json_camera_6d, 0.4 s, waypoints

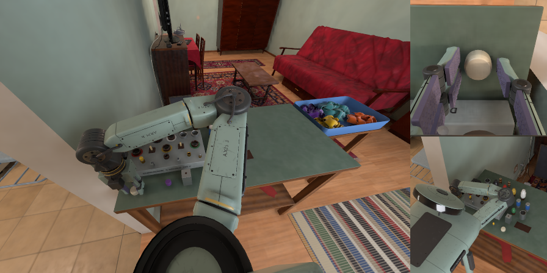R -271 197 517, 0 70 71, -98 13 -13, 42. Base. Camera 532, 0 -70 -71
{"arm": {"position": [-0.271, 0.197, 0.517], "rotation": [0.185, 0.701, -0.689, -0.983, 0.132, -0.130], "gripper": 0.042}, "base": [0.000, 0.000, 0.000]}

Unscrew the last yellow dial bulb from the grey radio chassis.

{"arm": {"position": [-0.268, 0.122, 0.492], "rotation": [0.184, 0.701, -0.689, -0.983, 0.131, -0.130], "gripper": 0.042}, "base": [0.000, 0.000, 0.000]}
